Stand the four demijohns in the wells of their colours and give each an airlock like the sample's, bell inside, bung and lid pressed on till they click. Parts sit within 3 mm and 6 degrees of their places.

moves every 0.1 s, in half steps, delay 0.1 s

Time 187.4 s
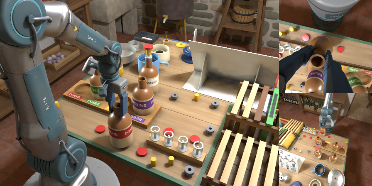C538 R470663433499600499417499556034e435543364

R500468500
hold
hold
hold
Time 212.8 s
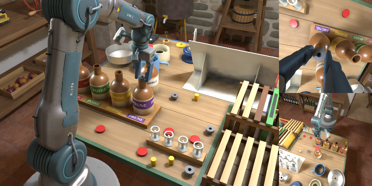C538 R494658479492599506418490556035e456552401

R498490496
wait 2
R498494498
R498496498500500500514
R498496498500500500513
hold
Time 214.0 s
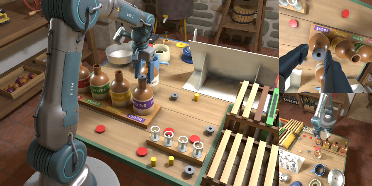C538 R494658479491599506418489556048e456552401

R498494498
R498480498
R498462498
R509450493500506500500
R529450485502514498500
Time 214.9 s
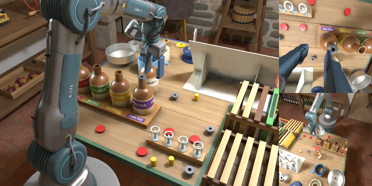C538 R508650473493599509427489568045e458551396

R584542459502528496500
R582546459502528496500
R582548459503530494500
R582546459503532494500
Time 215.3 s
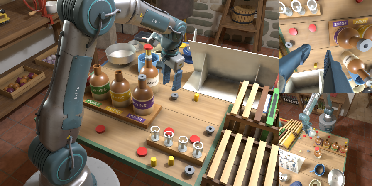C538 R526660465497599512443489582043e466553396

R582546459501532494500
R582548459501530494500
R582548459501530494500
R582548461501530494500
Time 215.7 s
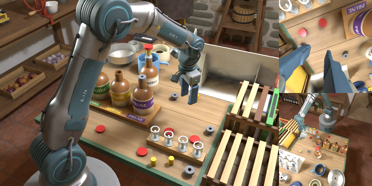C538 R543669457503599513461489591043e476557397

R581552463501528494500
R577556464499526492500
R569562466499526492500
R555566472501524494500
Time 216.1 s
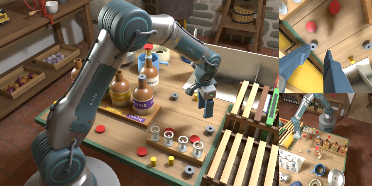C538 R562682448509599512483489598043e487564398

R534558482500516496500
R517542490500510496500
R504522498
hold
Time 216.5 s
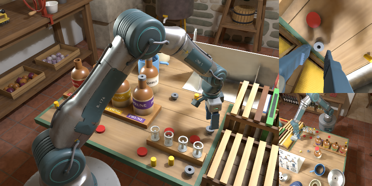C538 R569694445513599511494489599043e496571400

hold
R498496498
R498498498
R496508496
R496522496
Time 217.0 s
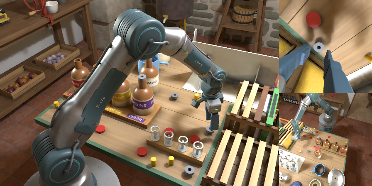C538 R569694445513598511494489599043e496571400

R496532496
R498536498500502500500
R498528498
R498518498500500500485
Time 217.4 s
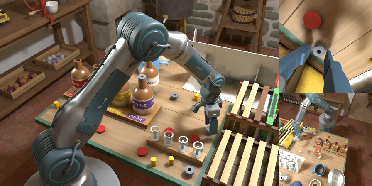C538 R569701444513599511494490599043e498574402

R498506496
R497500494
hold
hold
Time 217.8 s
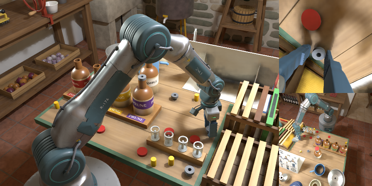C538 R569704444513599511494490599043e500575402

hold
R500496498500500500489
hold
R498486498
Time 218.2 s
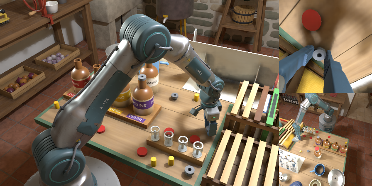C538 R569704444513599511494490599033e500575402

R498470498
R498454498
R498448498
R498456500
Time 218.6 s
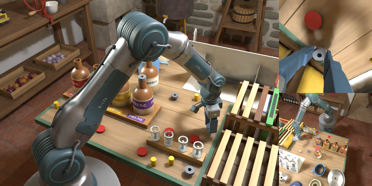C538 R569699444513599511494490599033e497573401

R498478498
hold
hold
hold
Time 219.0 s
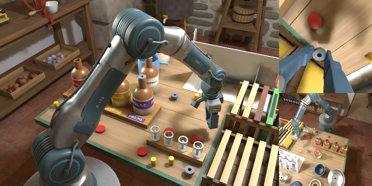C538 R569694444513599511494490599033e495571400

R498476500
R496454500500502500500
R492426503500506500500
R485408506500506500500
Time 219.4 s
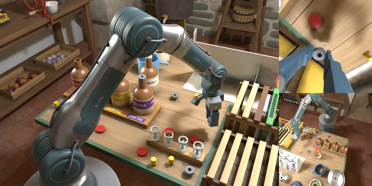C538 R569689444513599511495490599033e493569399

R471400515500508500500
R456404523500508500500
R441416530500508500500
R427428536500508500500
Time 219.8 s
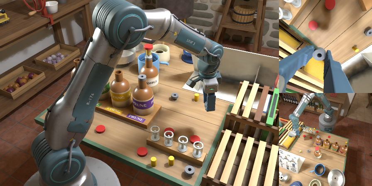C538 R563669447514598510501489599033e483560395

R418444543500510502500
R413456548500510502500
R409466548500508502500
R407468548500508500500
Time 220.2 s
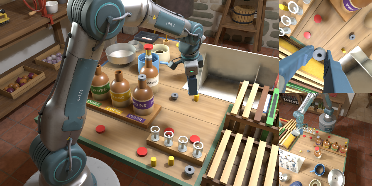C538 R546657457515598509508490599033e470554395

R407470548500510500500
R407470550502510502500
R407470548502510502500
R407470548500510502500
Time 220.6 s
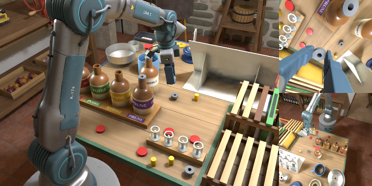C538 R529651466516598508515490598033e460551395

R407470550500508502500
R407470550500508502500
R407470548500508502500
R407472548502508500500
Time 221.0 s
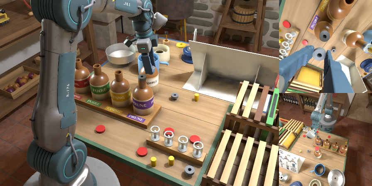C538 R506645479516598506523490597033e452549396

R407476550502508500500
R407484548500508502500
R413502548500508502500
R424522540500506502500
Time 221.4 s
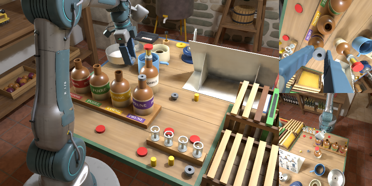C538 R486640490517598506529489595033e446550399

R450534525500504502500
R477536511
R494522501502502502500
hold
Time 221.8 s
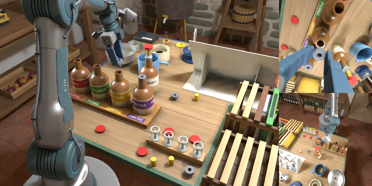C538 R475646496517598505532490594033e444552405

R500498498
hold
hold
hold
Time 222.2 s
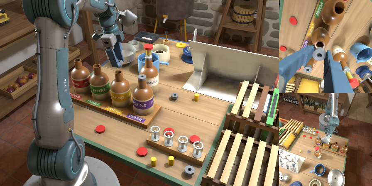C538 R475648496516599505533489594033e444552405

hold
R502498498
hold
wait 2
R494510497
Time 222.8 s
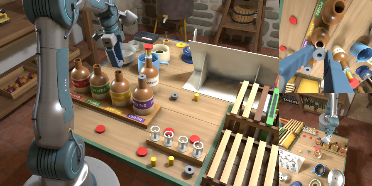C538 R475648496516599505533489594033e444552405

R492522497
R492526499
R494522499
R496518498
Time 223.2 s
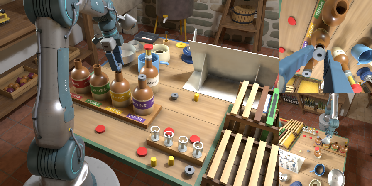C538 R474652496516599505533490594033e444552406

R500514498
R500514498
R500516498
R500518498
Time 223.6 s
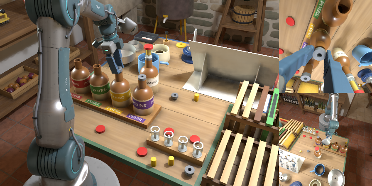C538 R474656496516599505533490594033e444553408

R500516498
R500510498
hold
hold
R500502498
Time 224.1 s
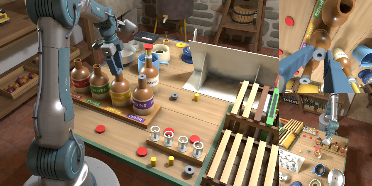C538 R473658496516598505533489594033e444554409

R500494498
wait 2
R500496498
R502498498500500500515
hold
